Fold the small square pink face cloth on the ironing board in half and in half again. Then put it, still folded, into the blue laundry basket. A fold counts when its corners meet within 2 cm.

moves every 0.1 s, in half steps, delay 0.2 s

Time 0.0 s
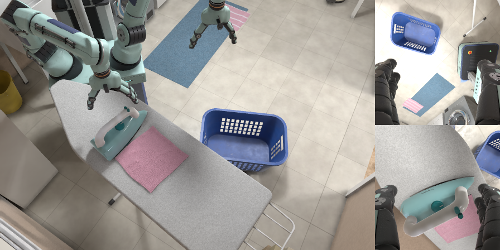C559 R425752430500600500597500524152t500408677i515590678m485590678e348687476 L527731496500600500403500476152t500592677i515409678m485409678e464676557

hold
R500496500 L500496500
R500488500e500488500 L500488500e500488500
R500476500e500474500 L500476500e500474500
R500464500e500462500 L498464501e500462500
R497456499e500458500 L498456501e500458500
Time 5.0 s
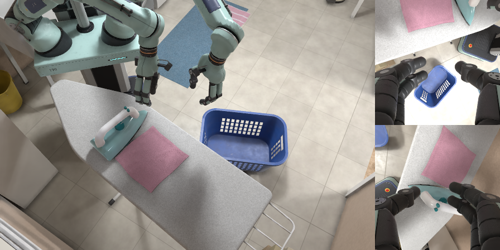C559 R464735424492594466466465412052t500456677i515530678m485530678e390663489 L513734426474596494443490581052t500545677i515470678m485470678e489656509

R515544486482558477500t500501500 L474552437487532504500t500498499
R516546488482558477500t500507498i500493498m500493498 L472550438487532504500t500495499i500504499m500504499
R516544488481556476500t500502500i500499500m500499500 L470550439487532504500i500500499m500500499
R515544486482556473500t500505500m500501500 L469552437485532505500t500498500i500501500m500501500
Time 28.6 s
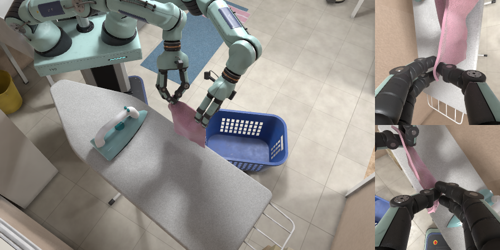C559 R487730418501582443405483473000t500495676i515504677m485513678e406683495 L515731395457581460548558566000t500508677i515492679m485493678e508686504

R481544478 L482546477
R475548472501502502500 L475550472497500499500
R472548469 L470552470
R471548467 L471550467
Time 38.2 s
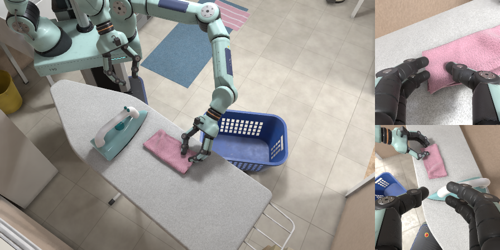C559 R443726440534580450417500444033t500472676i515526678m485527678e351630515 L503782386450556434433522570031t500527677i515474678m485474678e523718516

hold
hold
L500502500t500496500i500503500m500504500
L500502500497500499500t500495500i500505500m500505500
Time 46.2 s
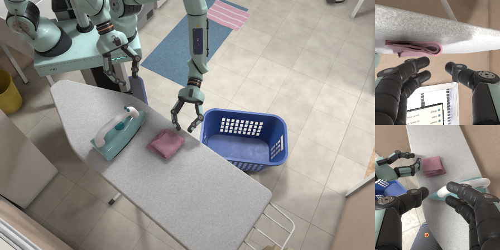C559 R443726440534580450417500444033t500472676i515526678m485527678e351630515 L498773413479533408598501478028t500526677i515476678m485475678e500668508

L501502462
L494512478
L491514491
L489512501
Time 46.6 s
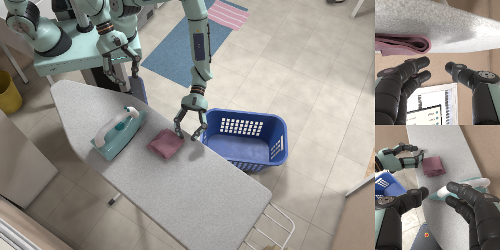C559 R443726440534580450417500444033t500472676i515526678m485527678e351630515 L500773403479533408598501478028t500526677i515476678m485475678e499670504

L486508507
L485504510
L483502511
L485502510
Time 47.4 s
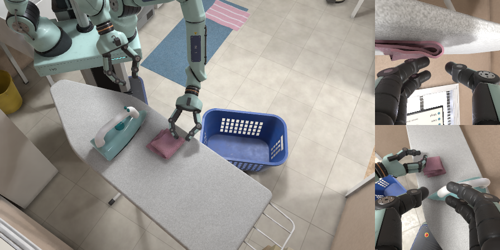C559 R443726440534580450417500444033t500472676i515526678m485527678e351630515 L495776405479533408598501478028t500526677i515476678m485475678e499671502

hold
hold
L504496509
L509494518
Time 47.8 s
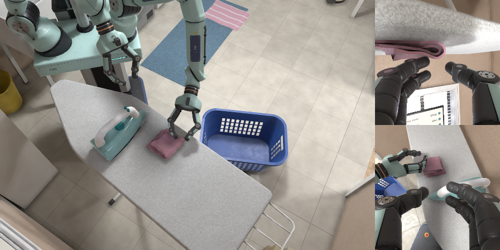C559 R443726440534580450417500444033t500472676i515526678m485527678e351630515 L494776405479533408598501478028t500526677i515476678m485475678e498671502

L514496529
L518502533
L515514526
L506524517
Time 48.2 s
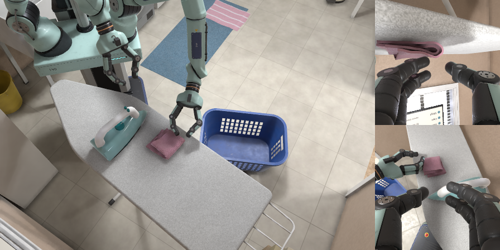C559 R443726440534580450417500444033t500472676i515526678m485527678e351630515 L496775410479533408598501479028t500526677i515476678m485475678e499670505

L496522506
L488516503
L481508502
L479504503
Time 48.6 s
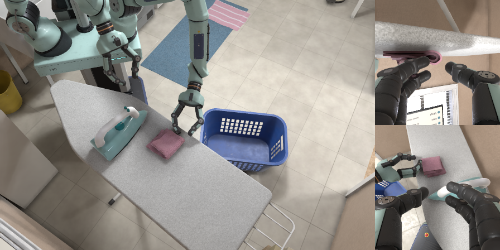C559 R443726440534580450417500444033t500472676i515526678m485527678e351630515 L497779413479533408598501478028t500526677i515476678m485475678e501672506

L479500503
L479500503
L480500505
L480500505
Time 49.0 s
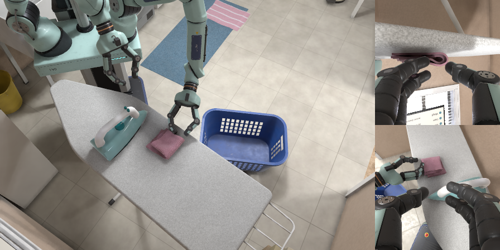C559 R443726440534580450417500444033t500472676i515526678m485527678e351630515 L493780414479533408598501478028t500526677i515476678m485475678e501673505

L480500505
L480500505
L484500503
L486500503
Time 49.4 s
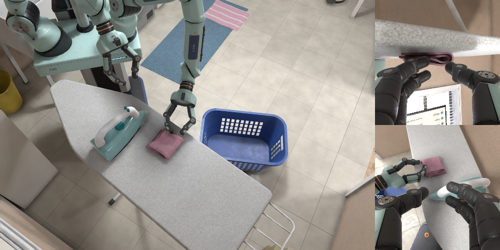C559 R443726440534580450417500444033t500472676i515526678m485527678e351630515 L489780415479533408598501479028t500526677i515476678m485475678e500672504

hold
L496500502
hold
L500500500
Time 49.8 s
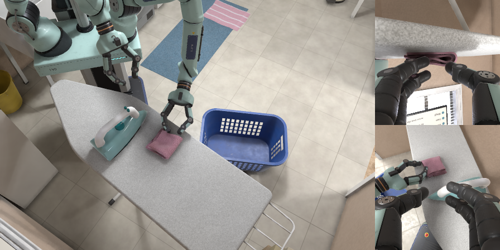C559 R443726440534580450417500444033t500472676i515526678m485527678e351630515 L486780415479533408598501478028t500526677i515476678m485475678e500672504

hold
L504494503
L506486504
L503476501
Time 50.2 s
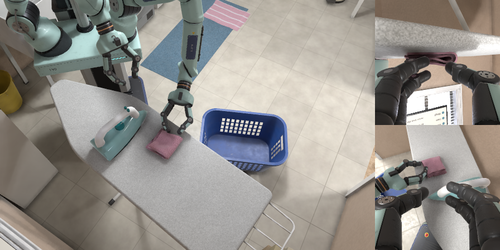C559 R443726440534580450417500444033t500472676i515526678m485527678e351630515 L486780415479533408598501478028t500526677i515476678m485475678e500672504

L497472493
L485480483
L477490476
L478500477
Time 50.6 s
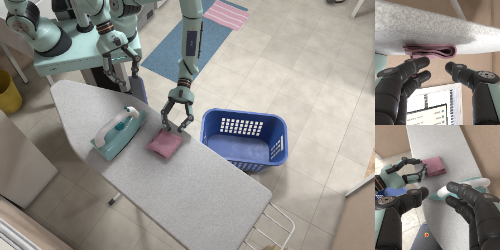C559 R443726440534580450417500444033t500472676i515526678m485527678e351630515 L486775415479533408598501478028t500526677i515476678m485475678e499668506

L482506482
L488508494
L491508504
L494506510
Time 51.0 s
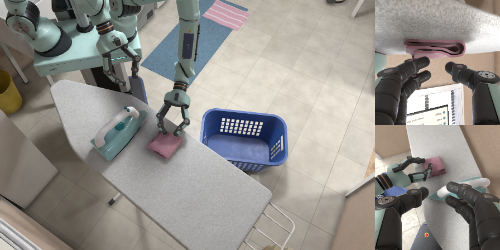C559 R443726440534580450417500444033t500472676i515526678m485527678e351630515 L482776410479533408598501478028t500526677i515476678m485475678e497668503

L494502512
L496498511
L497492508
L503482510
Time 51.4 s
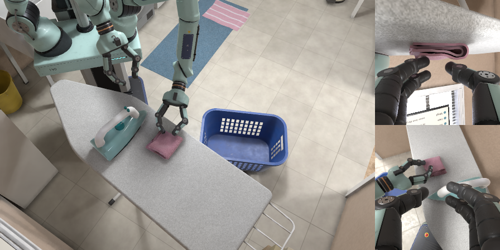C559 R443726440534580450417500444033t500472676i515526678m485527678e351630515 L481777412479533408598501478028t500526677i515476678m485475678e497669503

L508474512
L515470513
L517472512
L512482507
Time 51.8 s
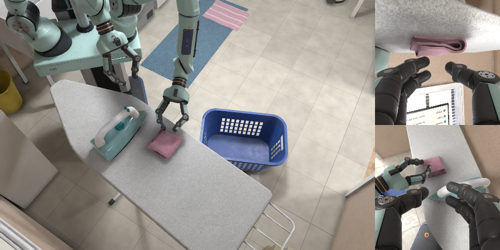C559 R443726440534580450417500444033t500472676i515526678m485527678e351630515 L482772415479533408598501479028t500526677i515476678m485475678e496666506

hold
hold
hold
R490486503 L501494497509492514500t500503500i500496500m500497500
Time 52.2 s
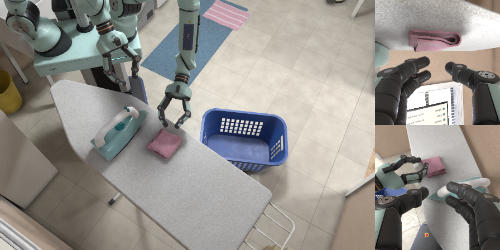C559 R443726440534580450417500444033t500472676i515526678m485527678e351630515 L484769416479533408598501478028t500526677i515476678m485475678e495663509

R478470506499500498500 L503486496518482532500t500506500i500493500m500493500
R464452509496498497500 L504476494526472550500t500509500i500490500m500490500
R458444509494498496500 L505472491532462562500t500510500i500490500m500490500
R456442510496498495500 L504472489535458567500
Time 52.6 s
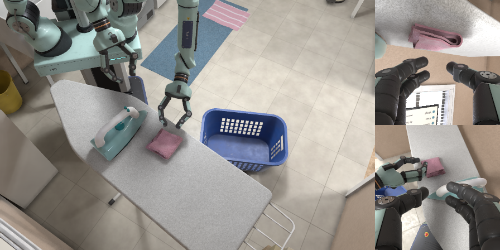C559 R440721441535579450417500444033t500472676i515526678m485527678e347629515 L484768415482537409598519488036t500530677i515471678m485472678e494660511

R459442511496498497500 L501476488535454567500
R460444508495500498500 L501478488532450567500
R462446509495500498500 L501480488532448567500
R462446509495498498500 L498482487531446563500
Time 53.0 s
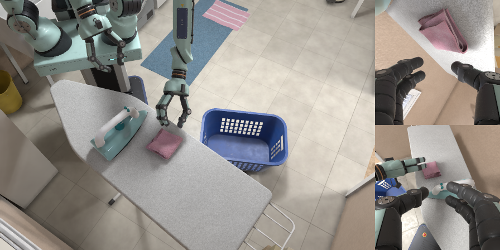C559 R430709443538576447418501442033t500472676i515526678m485527678e331625518 L485763413488551415573562527053t500539677i515463678m485464678e489652518

R461448508496498497500 L497484486530442561500
R461448508496500497500 L493488486527440560500
R464450509495500498500 L494492487525438557500
R468452507495500498500 L493496486523440551500
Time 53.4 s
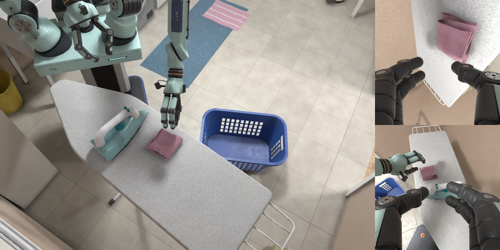C559 R422697445541573445419501441033t500472676i515526678m485527678e316625517 L485759410494564424519576563053t500539677i515463678m485463678e486648522

R468456507496500497500 L490496485520442546500
R471462505496498497500 L489498487517448539500
R478468504 L491498491513454531500
R480472505497500499500 L494500492512458525500
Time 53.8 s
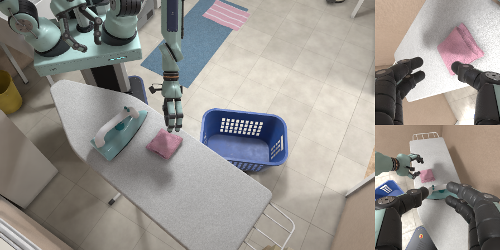C559 R415687446543570443420501440033t500472676i515526678m485527678e303626515 L484759408500575433461561569053t500539677i515463678m485463678e481645518

R481472507496500497500 L495502489512458525500
R480472505496500497500 L489504487510454526500e453494467
R479472503497500499500 L488506488511448528500e449496465
R482472504497498499500 L489508487512444530500
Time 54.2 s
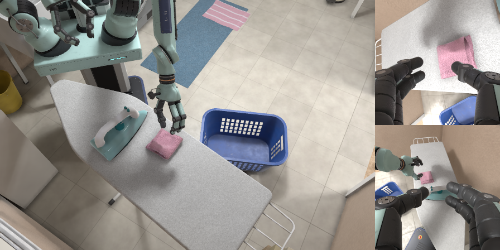C559 R410680447545568442420501440033t500472676i515526678m485527678e295628512 L482759406503580441429544555053t500539677i515463678m485463678e471642512

R484478503495498498500 L486508485511440528500
R488486503495500498500 L484510486513438527500
R495492503496500497500 L484510486511444523500
R498496501 L489510487507454519500
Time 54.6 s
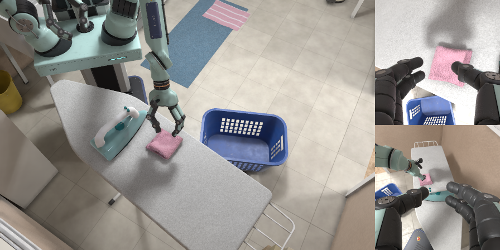C559 R406675448546566441421500439033t500472676i515526678m485527678e288630510 L479761403508586450405521521053t500539677i515463678m485463678e460642504

L494506492505470511500
L496502497502488504500
L498500501500498500500
hold
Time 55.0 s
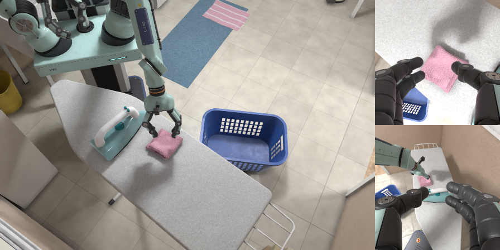C559 R406674448547565440421500439033t500472676i515526678m485527678e287631509 L477763401511590458401509493053t500539677i515463678m485463678e449643496

hold
R500500500 L500518500
L501542502
L503560501
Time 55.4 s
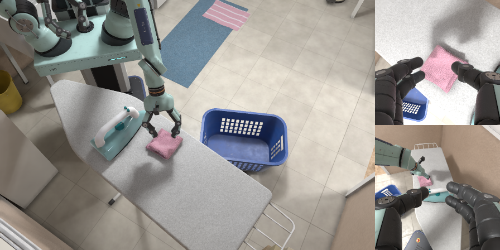C559 R406674448547565440421500439033t500472676i515526678m485527678e287631509 L477763401511590457401509493053t500539677i515463678m485463678e449643496

L500564500501502502500
L501556502
L501542502
L500524500
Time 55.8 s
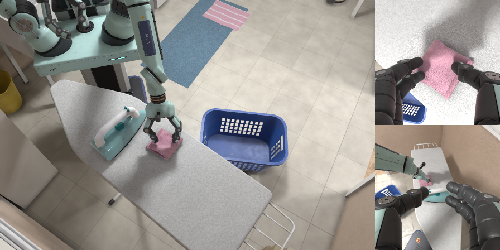C559 R406674448547565440421500439033t500472676i515526678m485527678e287631509 L478776401510590458401508494053t500539677i515463678m485463678e451648490

L498508501
hold
hold
hold
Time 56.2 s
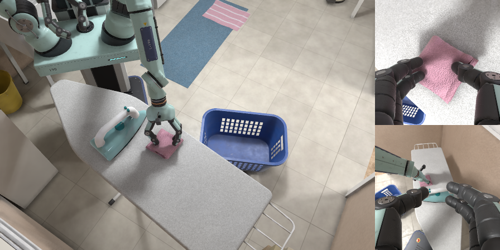C559 R406674448547565440421500439033t500472676i515526678m485527678e287631509 L477780401510590458401508494053t500539677i515463678m485463678e453651487

L500502500
L500504500
L500504500
L500504500t500500499
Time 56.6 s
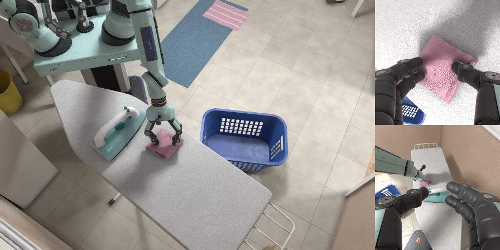C559 R406674448547565440421500439033t500472676i515526678m485527678e287631509 L477780401510590458401508494053t500539677i515463678m485463678e453651487

Lm500501499
L500504500
hold
hold
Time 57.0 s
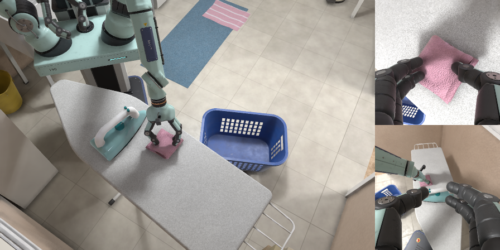C559 R406674448547565440421500439033t500472676i515526678m485527678e287631509 L477780401510590458401508494053t500539676i515463678m485463678e453651487

Lt500500501i500501500
L500504500t500497501i500504500m500503501
L500504500499500498500t500496501i500505500m500504501
L500504500499502498500t500495500i500505500
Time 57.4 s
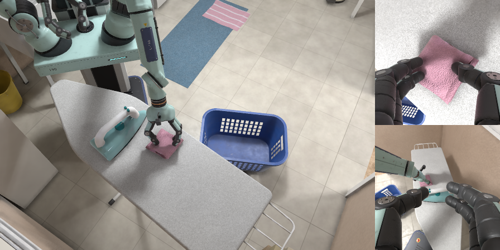C559 R406674448547565440421500439033t500472676i515526678m485527678e287631509 L478781401510590458401508494053t500539676i515463678m485463677e453651487

L500504500501504497500t500495500i500505500m500505500
Lt500494500i500505500m500506500
L500506500501504497500i500505500
Lt500494500i500505500m500506500
